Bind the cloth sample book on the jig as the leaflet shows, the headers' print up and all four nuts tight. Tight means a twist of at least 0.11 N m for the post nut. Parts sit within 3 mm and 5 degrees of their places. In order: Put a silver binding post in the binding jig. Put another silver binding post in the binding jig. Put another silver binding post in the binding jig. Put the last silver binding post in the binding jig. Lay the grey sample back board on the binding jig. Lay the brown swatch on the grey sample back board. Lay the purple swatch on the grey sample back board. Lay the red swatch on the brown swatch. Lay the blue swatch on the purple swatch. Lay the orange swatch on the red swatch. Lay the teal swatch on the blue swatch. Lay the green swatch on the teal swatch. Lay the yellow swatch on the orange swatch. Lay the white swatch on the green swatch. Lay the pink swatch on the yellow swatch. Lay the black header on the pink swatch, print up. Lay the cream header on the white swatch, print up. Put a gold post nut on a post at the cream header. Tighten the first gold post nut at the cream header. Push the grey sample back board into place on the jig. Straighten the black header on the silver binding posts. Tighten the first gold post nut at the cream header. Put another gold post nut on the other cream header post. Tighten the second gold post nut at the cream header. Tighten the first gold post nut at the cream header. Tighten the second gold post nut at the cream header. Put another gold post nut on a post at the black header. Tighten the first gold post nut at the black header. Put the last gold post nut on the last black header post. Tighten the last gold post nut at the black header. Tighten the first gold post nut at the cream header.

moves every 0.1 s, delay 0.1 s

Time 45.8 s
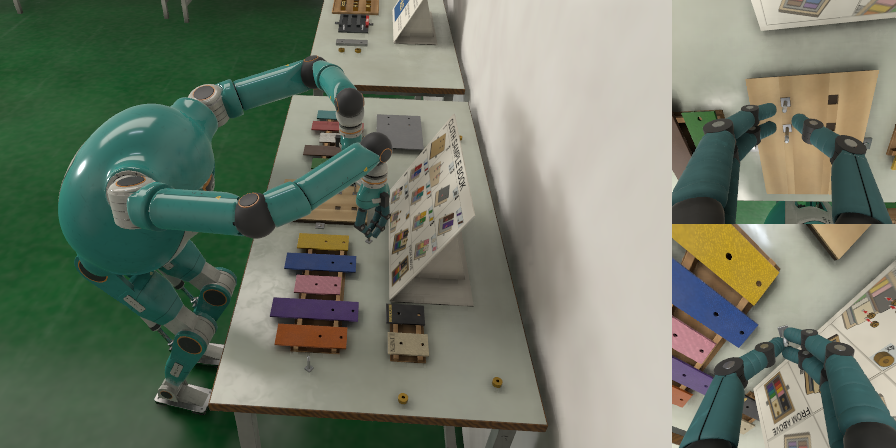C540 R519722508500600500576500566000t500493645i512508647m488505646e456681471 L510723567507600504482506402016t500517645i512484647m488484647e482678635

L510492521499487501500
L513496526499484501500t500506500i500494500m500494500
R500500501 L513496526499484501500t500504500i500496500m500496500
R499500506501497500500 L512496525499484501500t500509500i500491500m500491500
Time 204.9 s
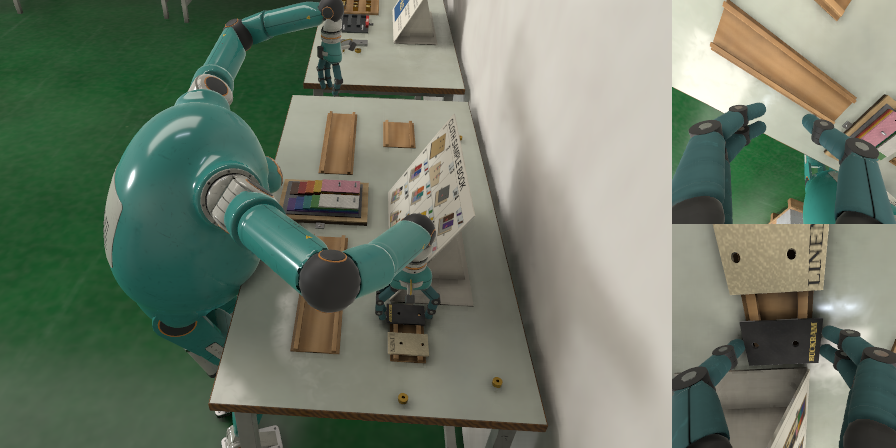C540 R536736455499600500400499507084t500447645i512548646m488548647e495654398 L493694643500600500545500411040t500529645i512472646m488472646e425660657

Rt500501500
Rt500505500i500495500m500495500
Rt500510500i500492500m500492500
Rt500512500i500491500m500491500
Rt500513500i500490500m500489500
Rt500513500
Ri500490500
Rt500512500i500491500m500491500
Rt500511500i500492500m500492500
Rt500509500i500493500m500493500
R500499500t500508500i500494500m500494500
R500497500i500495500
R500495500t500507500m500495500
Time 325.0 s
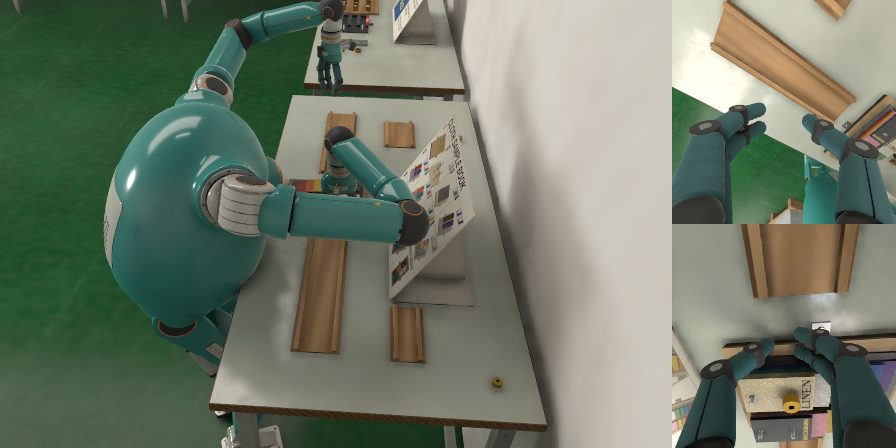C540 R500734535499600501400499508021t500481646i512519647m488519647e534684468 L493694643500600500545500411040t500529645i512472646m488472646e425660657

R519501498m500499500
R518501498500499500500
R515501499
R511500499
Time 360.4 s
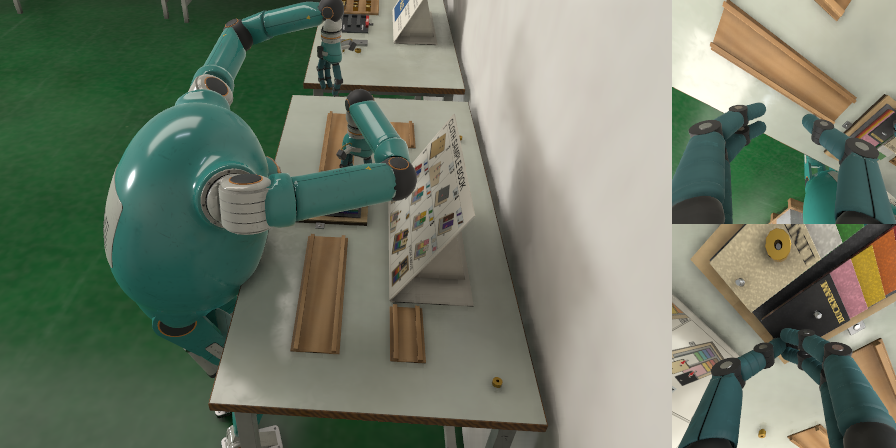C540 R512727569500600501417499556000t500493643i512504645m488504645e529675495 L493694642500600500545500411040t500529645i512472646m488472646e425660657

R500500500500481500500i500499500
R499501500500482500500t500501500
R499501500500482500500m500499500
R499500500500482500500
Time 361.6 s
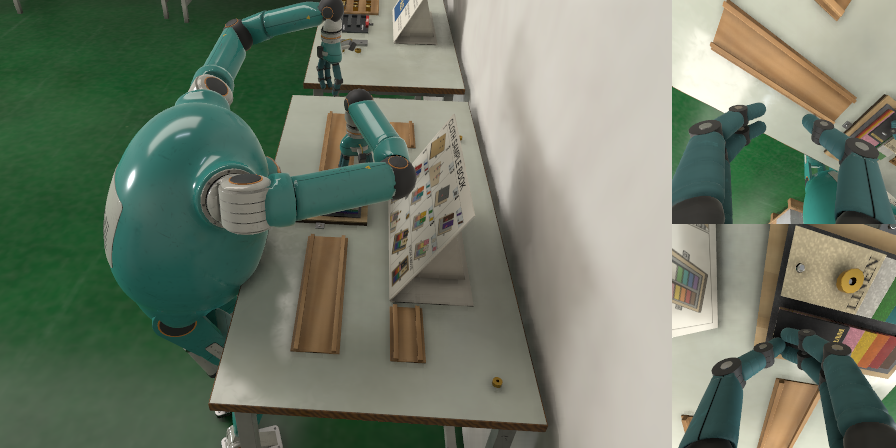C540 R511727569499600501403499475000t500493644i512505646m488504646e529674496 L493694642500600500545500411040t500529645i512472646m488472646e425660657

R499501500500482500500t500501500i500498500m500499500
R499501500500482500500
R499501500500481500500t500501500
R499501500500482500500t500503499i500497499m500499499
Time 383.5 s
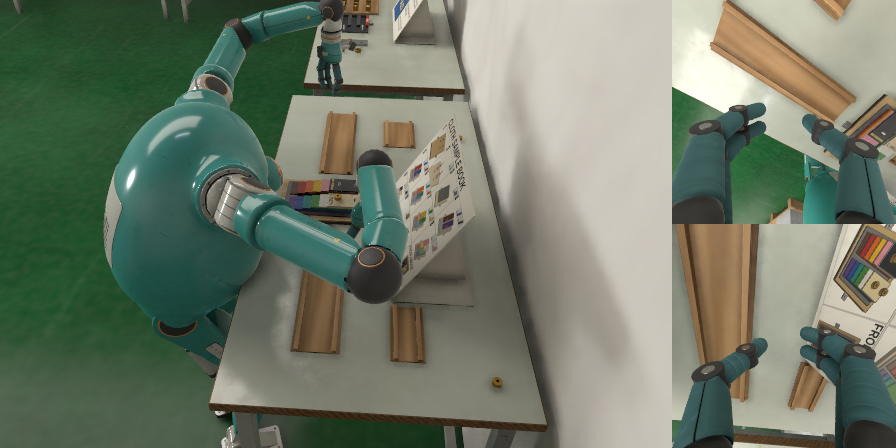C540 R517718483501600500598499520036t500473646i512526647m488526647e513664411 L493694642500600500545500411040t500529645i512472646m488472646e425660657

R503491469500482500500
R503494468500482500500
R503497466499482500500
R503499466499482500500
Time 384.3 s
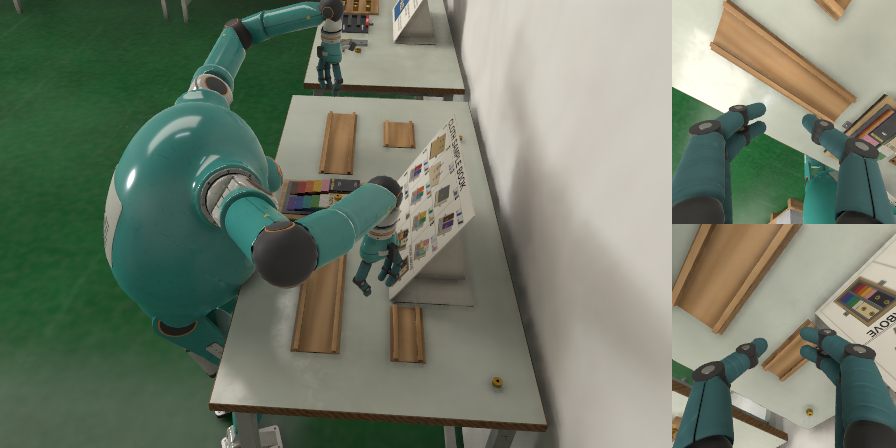C540 R520715454501600500573499568036t500473646i512526647m488526647e479639396 L493694643500600500545500411040t500529645i512472646m488472646e425660657

R506502468500482500500
R508502468499482500500
R511502469499481500500
R516502471500481500500
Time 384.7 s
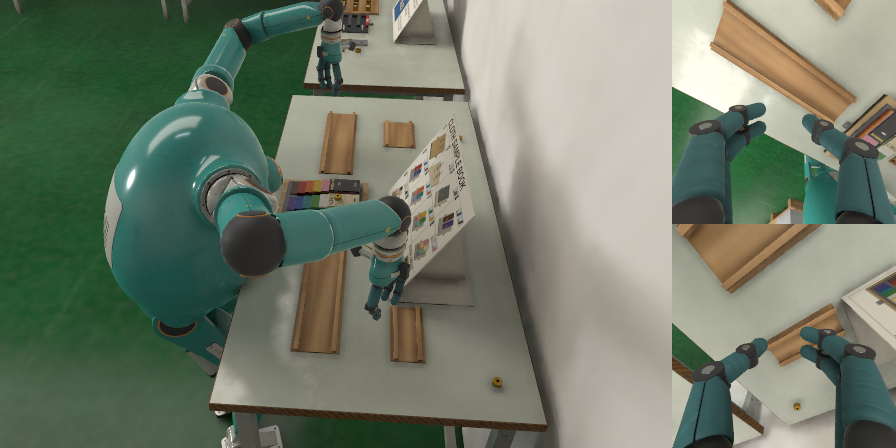C540 R523716440501600500552499586036t500473646i512526647m488526647e468633396 L493694643500600500545500411040t500529645i512472646m488472646e425660657

R521502473500482500500
R525502476499482500500
R526503479499482500500
R527503482500482500500
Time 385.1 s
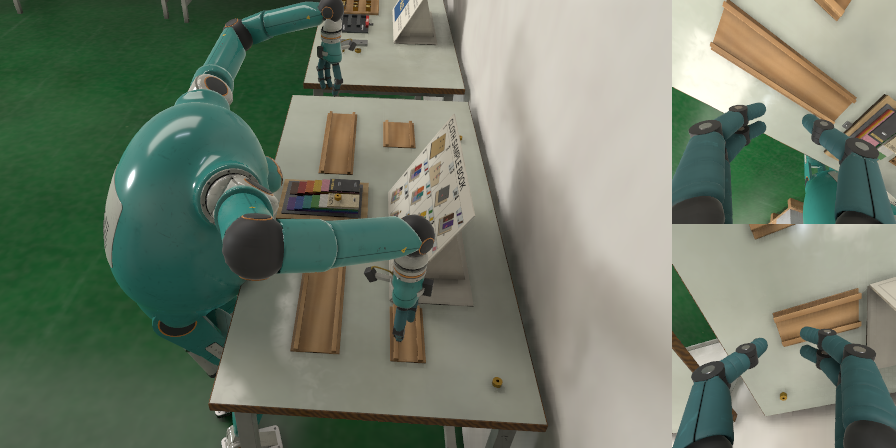C540 R532717429501600500526499597036t500473646i512526647m488526647e469634395 L493694643500600500545500411040t500529645i512472646m488472646e425660657

R528504484500482500500
R529504485499482499500
R530504486499482499500
R531504488500482500500
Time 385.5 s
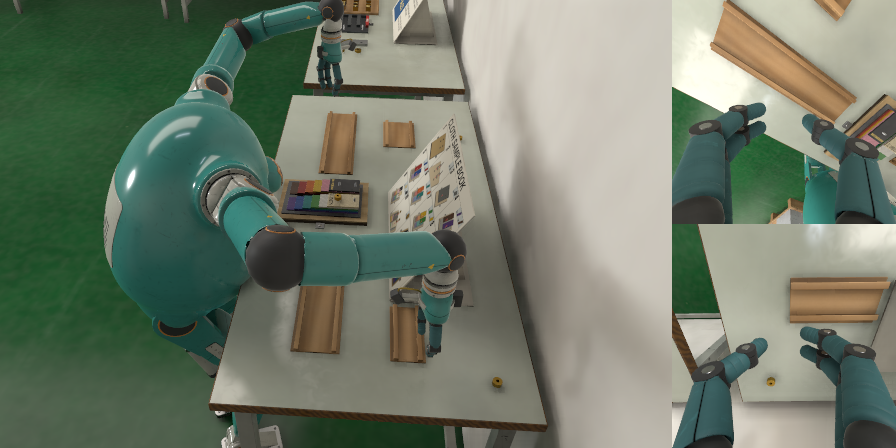C540 R545719421501600501499499600036t500473646i512526647m488526647e476639395 L493694643500600500545500411040t500529645i512472646m488472646e425660657

R532504489500482500500
R532505490499482499500
R532506491499482499500
R532507492500482500500
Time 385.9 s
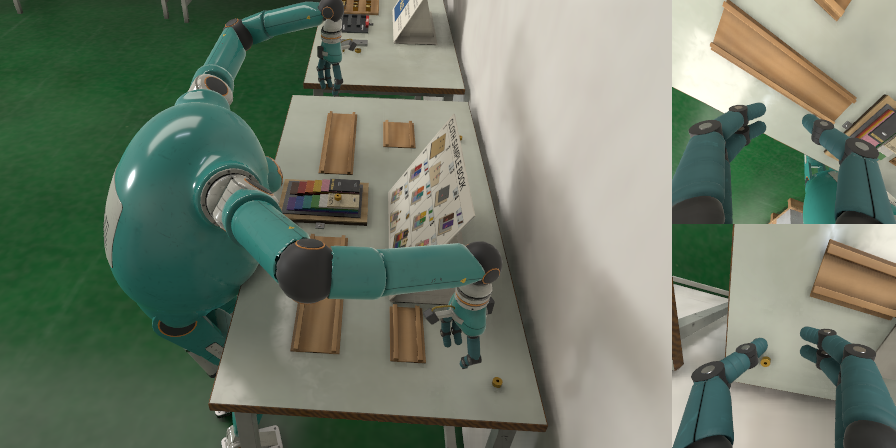C540 R559721417500600501471499596036t500473646i512526647m488526647e487647396 L493694643500600500545500411040t500529645i512472646m488472646e425660657

R533509491500482500500
R532511491500482499500
R530514493499482499500
R524520495499482499500
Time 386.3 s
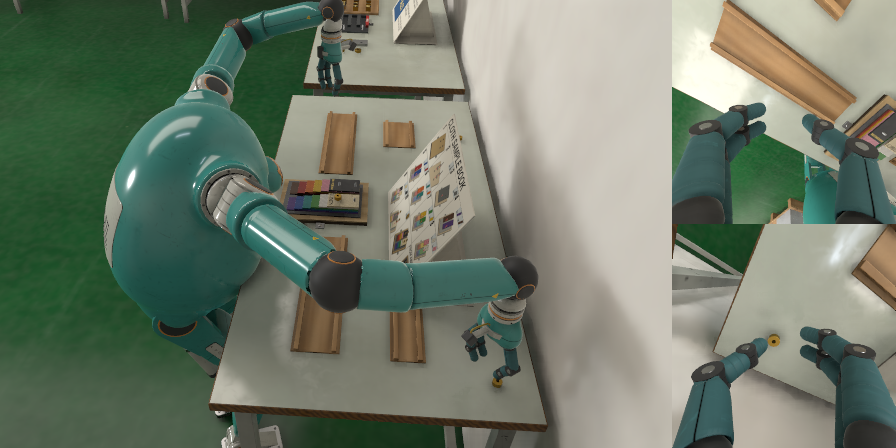C540 R573725413500600501446499584036t500473646i512526647m488526647e498656400 L493694642500600500545500411040t500529645i512472646m488472646e425660657

R516524497500483499500
R508516498500490500500
hold
R500500500499499499500
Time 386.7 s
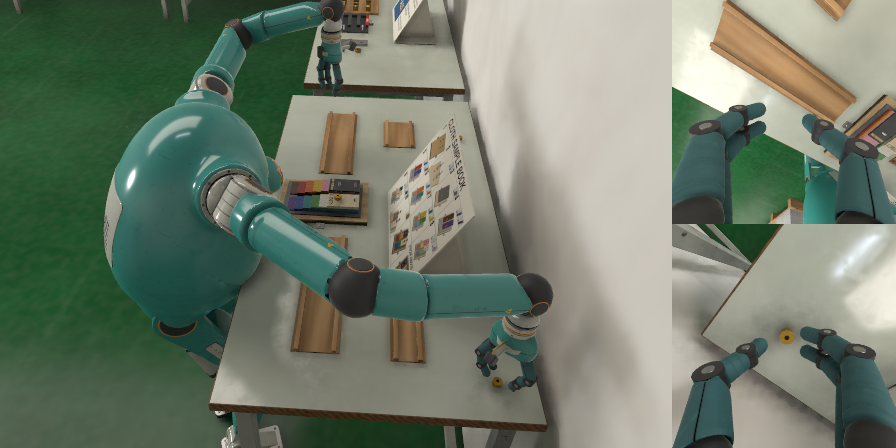C540 R579733411499600501431499572036t500473646i512526647m488526647e506664404 L493694642500600500545500411040t500529645i512472646m488472646e425660657

hold
hold
hold
R500503502t500503499i500498499m500498499
R499507503t500506499i500495499m500495499
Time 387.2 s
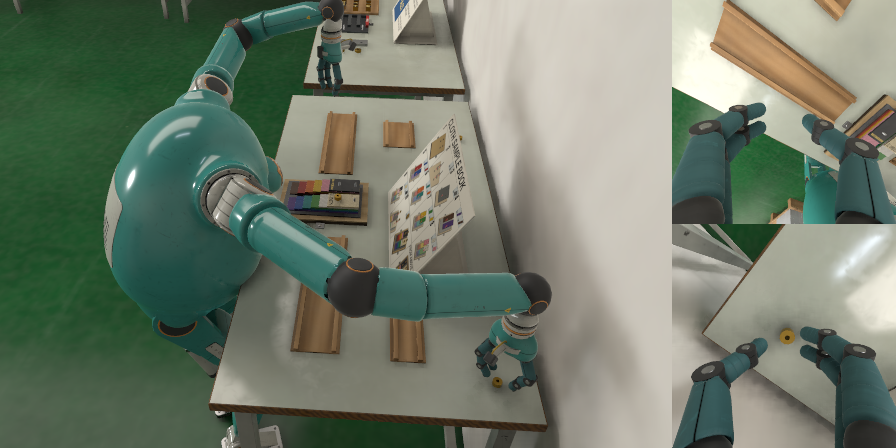C540 R579733412500600501430500572036t500473646i512526647m488526647e505663403 L493694643500600500545500411040t500529645i512472646m488472646e425660657

R499508502t500502500i500499500m500499500
R500507501t500504499i500497499m500497499e501499501
R500506501t500501500i500499500m500500501
R500505501t500504499i500497499m500497499
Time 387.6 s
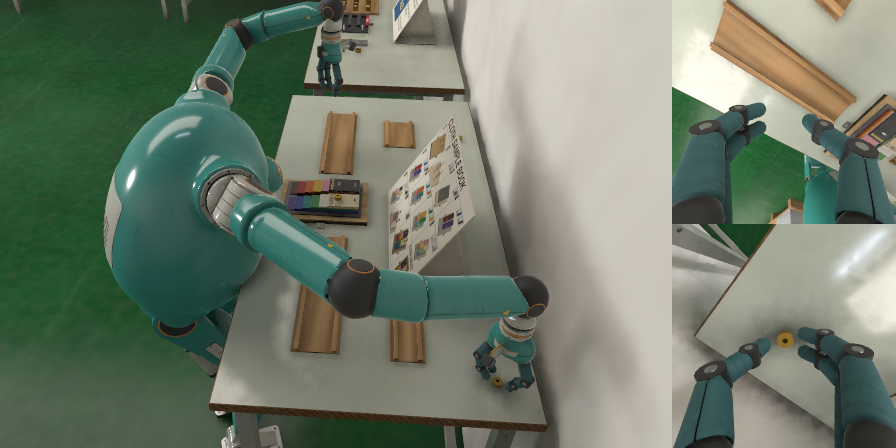C540 R579736412500600500431500572029t500477645i512523646m488523646e506664404 L493694642500600500545500411040t500529645i512472646m488472646e425660657

R499505500t500500501i500500501m500500501
R499504500t500504499i500497500m500496499
Rt500500501i500500501m500500501
Rt500498500
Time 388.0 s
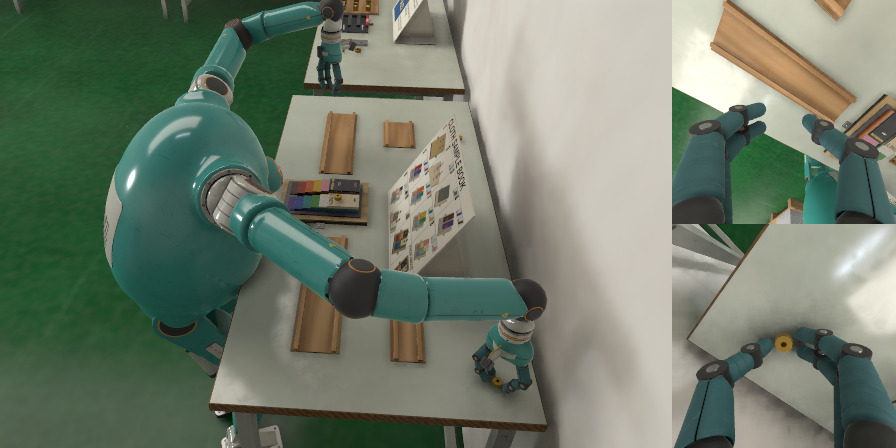C540 R579738413500600501430500572025t500479645i512521646m488521646e506664404 L493694642500600500545500411040t500529645i512472646m488472646e425660657

Rt500497501
Ri500501500
Ri500501500
hold
hold
R501501499m500501500
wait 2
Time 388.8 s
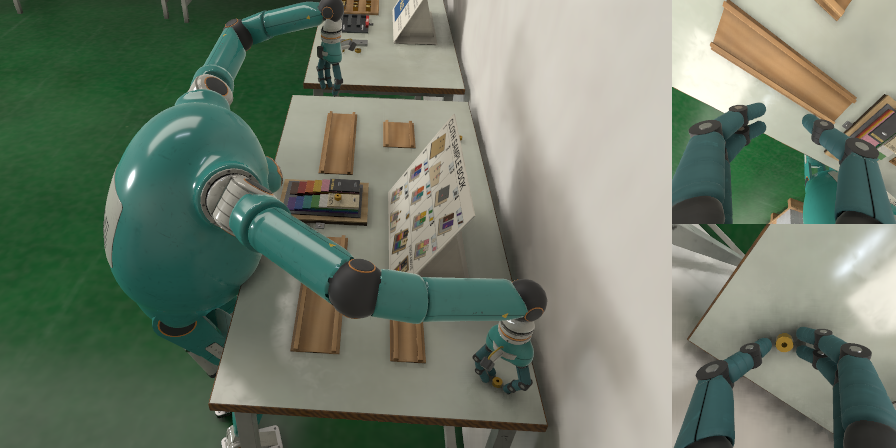C540 R579738412500600501431500572027t500477645i512522646m488522647e506664404 L493694643500600500545500411040t500529645i512472646m488472646e425660657

R500502500
Rt500505500i500495500m500495500
hold
Rt500505500m500495500
Rt500505500i500495500m500495500
Rt500505500i500495500m500495500
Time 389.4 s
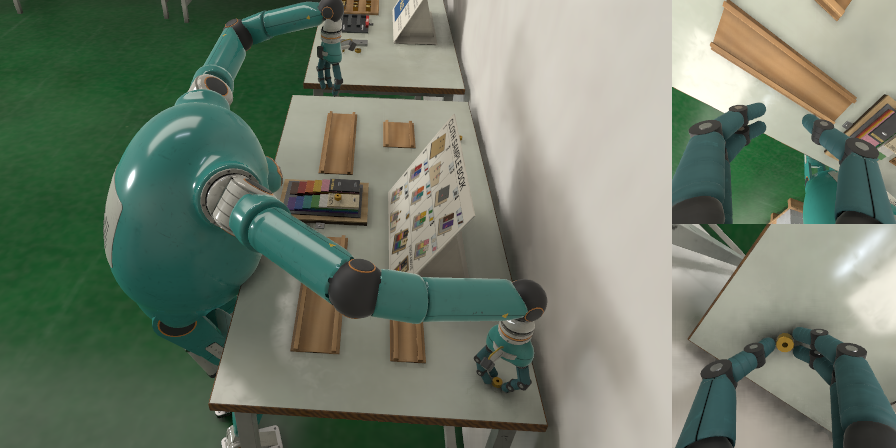C540 R579738412501600500431500572018t500482645i512517646m488517647e506664404 L493694643500600500545500411040t500529645i512472646m488472646e425660657

Rt500502500i500498500m500498500
Rt500504499i500497499m500497499
Rt500508497i500495498m500495498
Rt500510496i500492497m500493497
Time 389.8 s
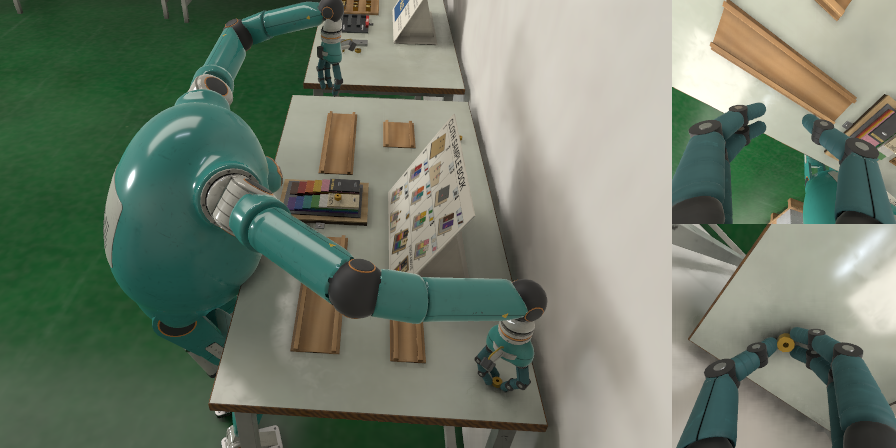C540 R579738412501600500431500572012t500485645i512515646m488513646e506664404 L493694643500600500545500411040t500529645i512472646m488472646e425660657

R500500500
R500498500t500509497i500492498m500493498
R500495500i500492497m500494498
R499492500
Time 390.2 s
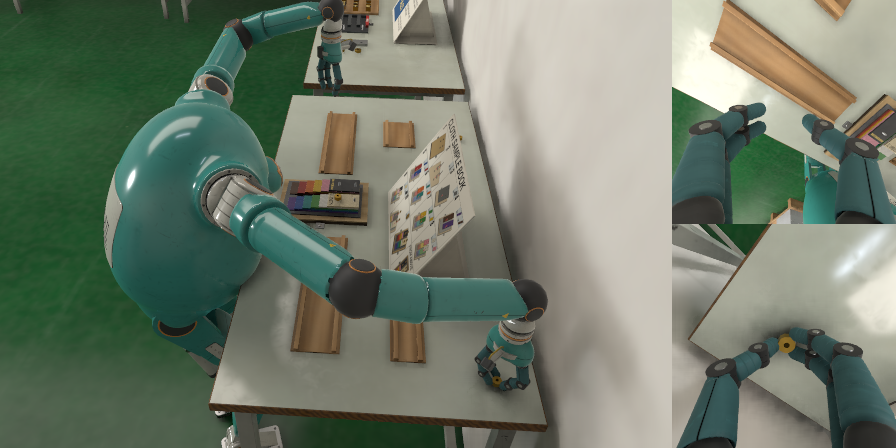C540 R579737412500600500430500572009t500487645i512514646m488512646e506664404 L493694642500600500545500411040t500529645i512472646m488472646e425660657

R499491500
R500491500
R500494500
hold
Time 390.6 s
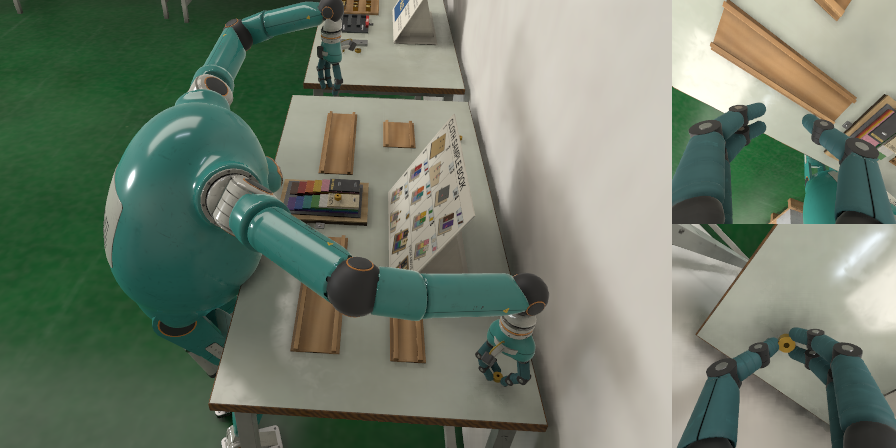C540 R579734412500600501430500572009t500487645i512514646m488512646e505663403 L493694643500600500545500411040t500529645i512472646m488472646e425660657

hold
hold
R490487502500493500500
R478475505500486500500
R470474507500484500500
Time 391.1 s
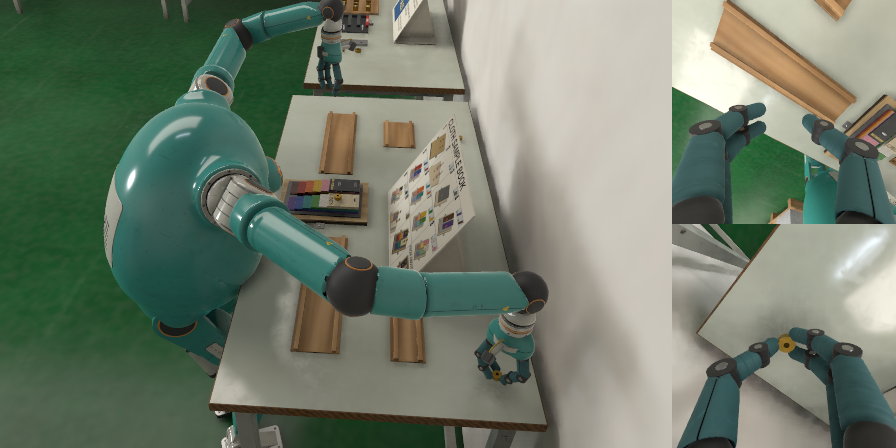C540 R577731413500600501427500569009t500487645i512514646m488512646e503661402 L494694643500600500545500411040t500529645i512472646m488472646e425660657

R466480508500484501500
R463484508501484501500
R462488509501483500500
R461491509500483500500
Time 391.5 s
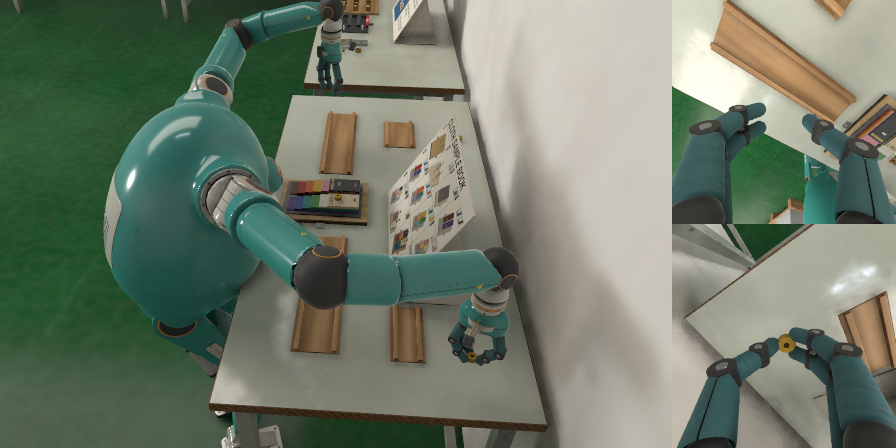C540 R562722416500600501413500549009t500487645i512514646m488512646e491650397 L493694643500600500545500411040t500529645i512472646m488472646e425660657

R461493510500484501500
R462494514501484501500
R463495517501484501500
R464496519500484501500e477488498
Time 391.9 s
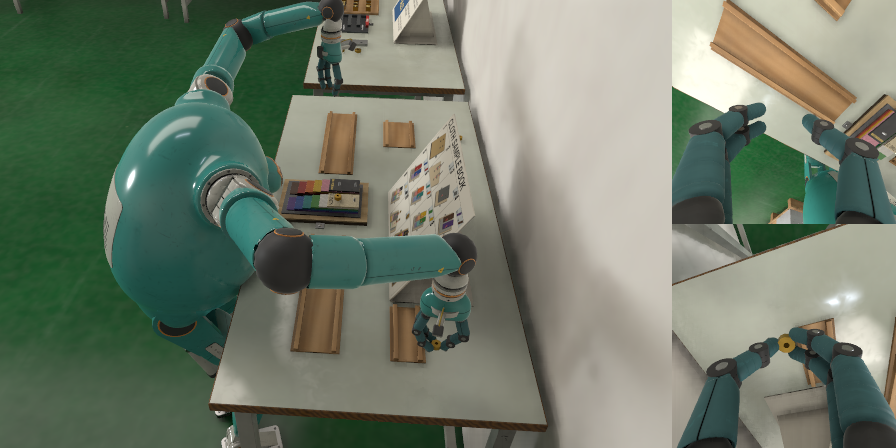C540 R545718421500600500403500525009t500487645i512514646m488512646e478640395 L493694643500600500545500411040t500529645i512472646m488472646e425660657

R465497521500483501500
R467496523501483500500
R470496526501484500500
R475495531500484501500
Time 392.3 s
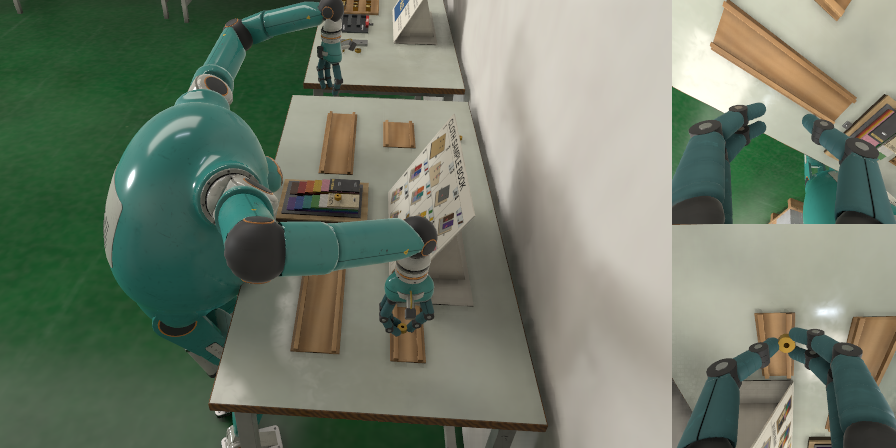C540 R530717431500600501400500500009t500487645i512514646m488512646e468635395 L493694643500600500545500411040t500529645i512472646m488472646e425660657

R481494535500484501500
R487495538500484501500
R491496539500484500500
R494497540501483500500
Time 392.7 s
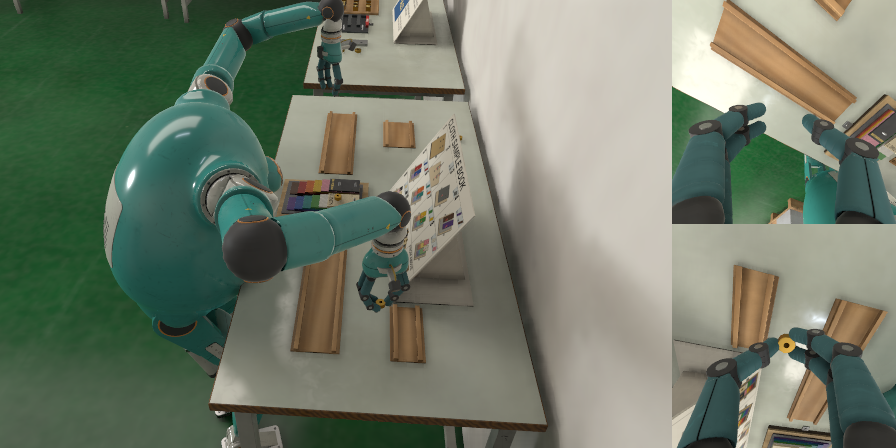C540 R521714446500600500403500476009t500487645i512514646m488512646e470636395 L493694643500600500545500411040t500529645i512472646m488472646e425660657

R496496540501483501500
R497497540500484501500
R498499540500484500500
R498500540500484500500
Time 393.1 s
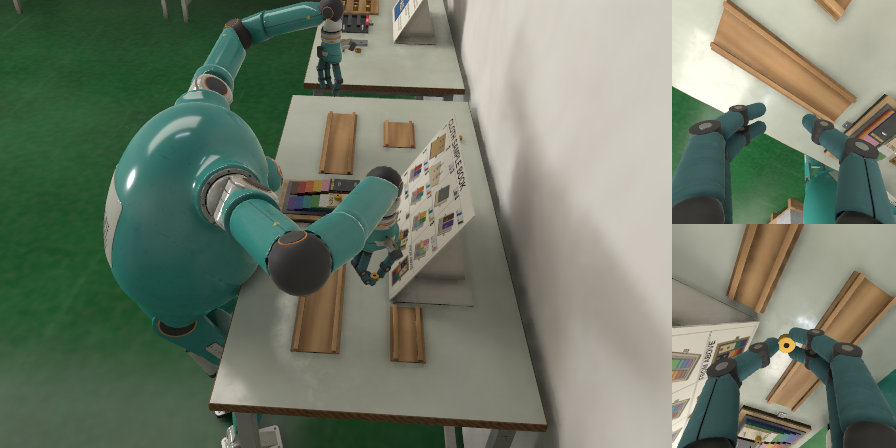C540 R518713463499600500412499452009t500487645i512514646m488512646e487645396 L493694642500600500545500411040t500529645i512472646m488472646e425660657

R497500540501484500500e546526524
R498501540501484500500e544523530
R498502540500484500500e543523535
R497504541500483500500e540522540
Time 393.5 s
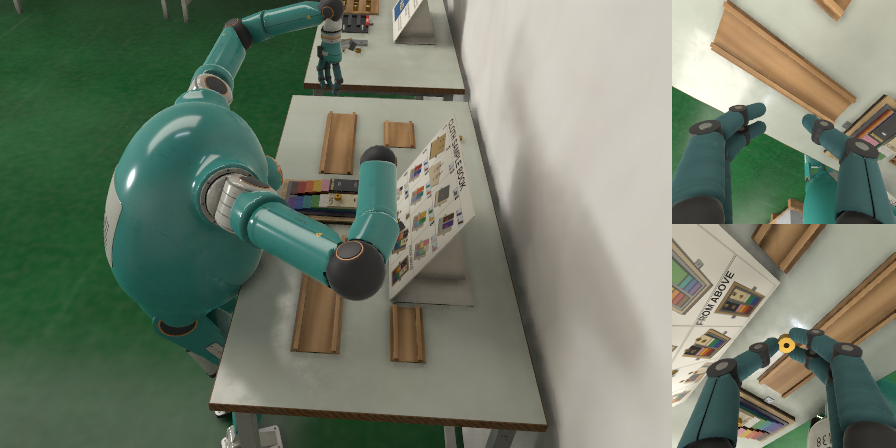C540 R518713481499600500427500432008t500487645i512514646m488512646e507656407 L493694642500600500545500411040t500529645i512472646m488472646e425660657

R497502542500483500500
R496502542501484500500
R495503542501484500500
R496502541500484500500
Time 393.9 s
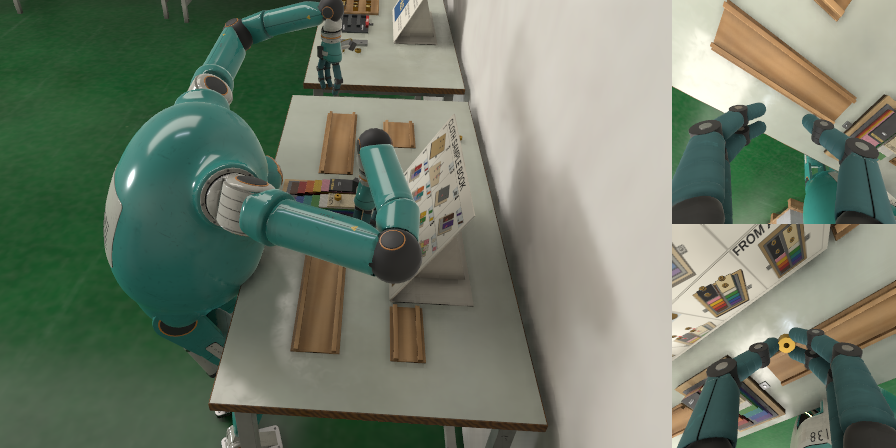C540 R516714499499600500447500415008t500487645i512514646m488512646e524665426 L493694643500600500545500411040t500529645i512472646m488472646e425660657

R495504541500484500500
R494504540500484500500
R494504540501483500500
R495505539501483500500
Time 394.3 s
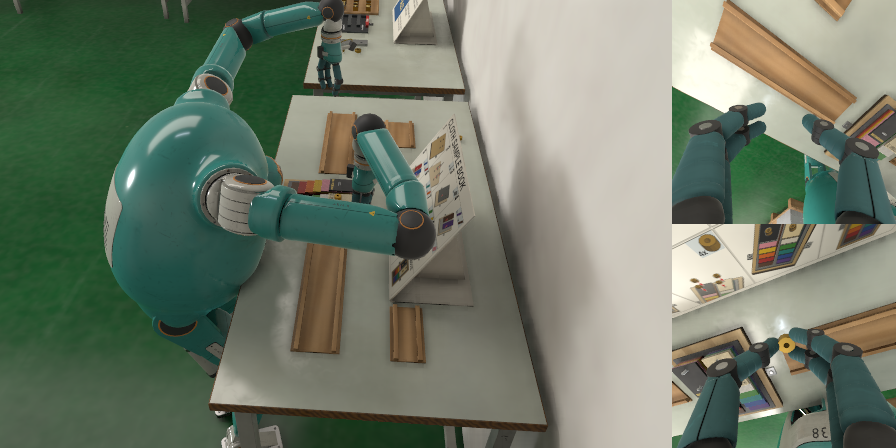C540 R514716518499600499469499405008t500487645i512513646m488512646e532670446 L493694643500600500545500411040t500529645i512472646m488472646e425660657

R495505538500484499500e505502541
R494505539500484500500e503501541
R494506540501484500500
R495507540501484500500
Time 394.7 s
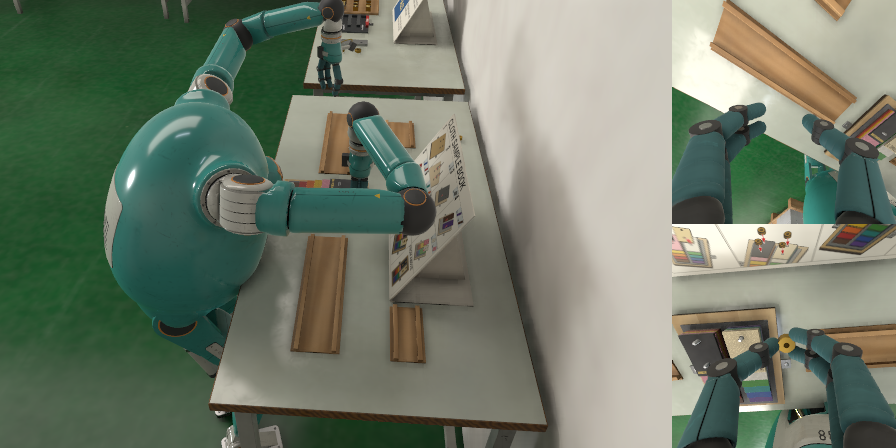C540 R512718535499600499494499400008t500487645i512513646m488512646e535672465 L493694642500600500545500411040t500529645i512472646m488472646e425660657

R496507538501485500500
R497508525501491500500
R500509511501497499500
R501508502
